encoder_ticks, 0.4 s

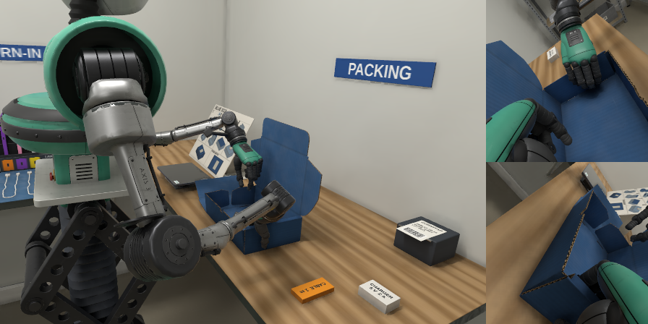R joints 4 32 -21 103 63 -64 -74, 398 -133 23, 24 3 -97, 5 100 5, 9, tips 15 36 122, 21 59 124, 4 60 124, -12 60 121, -27 60 109. L joints 26 21 -26 94 62 -81 -51, 451 65 115, 0 -6 -100, -16 98 -6, 13, tips 15 -27 124, 15 -68 125, 6 -43 72, -10 -40 64, -21 -39 57. Torso joints 371. Base. Camera -76 -847 524, 47 83 -30, 88 -48 4
2090,2413,1809,3217,2764,1316,1204,9,15,36,122,21,59,124,4,60,124,-12,60,121,-27,60,109,2343,2292,1748,3119,2756,1121,1470,13,15,-27,124,15,-68,125,6,-43,72,-10,-40,64,-21,-39,57,371,0,0,2048

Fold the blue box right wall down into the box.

2089,2411,1811,3213,2766,1318,1204,0,20,64,110,20,40,116,5,51,120,-12,56,119,-27,58,109,2470,2205,1653,3043,2670,1069,1546,14,15,-26,124,15,-69,125,6,-43,74,-10,-40,65,-21,-39,59,371,0,0,2048
